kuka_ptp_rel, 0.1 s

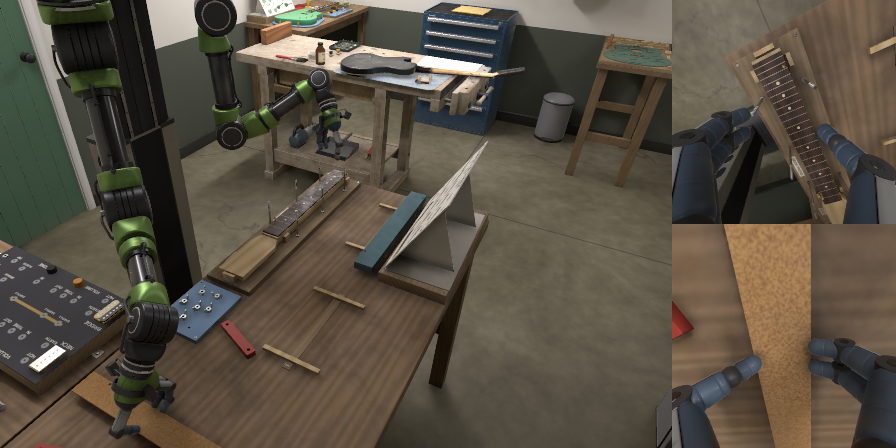R joints 36 24 62 -35 -65 -118, 507 -606 879, 0 0 -100, 0 100 0, 45, tips 0 -31 129, 12 31 131, -12 31 131. L joints 43 -5 127 40 -105 124, 373 400 1036, 0 -1 -100, 87 -50 0, 74, tips 0 46 146, 12 -44 146, -12 -44 147. Torso joints 744. Base. Camera 1113 -941 1787, -38 73 -57, 88 48 2

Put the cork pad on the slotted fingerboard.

R: PTP_REL {A1 0.01, A2 -0.02, A3 0.26, A4 0.07, A5 -0.19, A6 -0.16}
R: GRIP(29.9)
L: GRIP(73.9)
